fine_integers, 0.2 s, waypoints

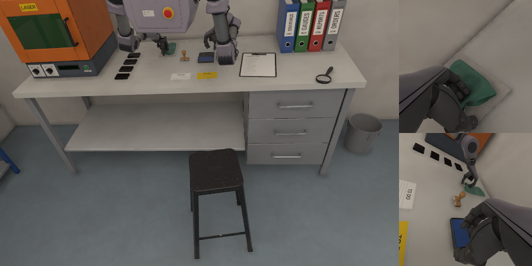R 435 -101 1011, 0 0 -100, 48 88 0, 38, tips 15 20 124, 23 73 125, 5 74 126, -11 40 66, -27 38 60. L 576 281 900, 0 0 -100, -100 2 0, 41, tips 15 -19 124, 23 -75 126, 5 -75 125, -11 -40 66, -27 -37 59. Base. Camera -1169 -470 1773, 71 23 -67, 23 -97 -9
43520,-10118,101128,7788,30431,40,3837,1530,2014,12432,2285,7329,12550,500,7373,12557,-1130,4011,6619,-2704,3766,6006,57591,28079,90019,-21968,22422,-22,4143,1510,-1863,12450,2300,-7496,12573,500,-7515,12538,-1128,-3969,6555,-2700,-3738,5927,0,0,0

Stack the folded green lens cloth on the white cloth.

43493,-10091,101135,7788,30430,40,3801,1519,2011,12430,2271,7376,12521,500,7345,12607,-1127,4080,6622,-2700,3839,5961,57237,28103,90069,-21966,22427,-21,4136,1511,-1840,12419,2280,-7490,12574,500,-7524,12509,-1155,-3970,6535,-2734,-3751,5859,0,1,0
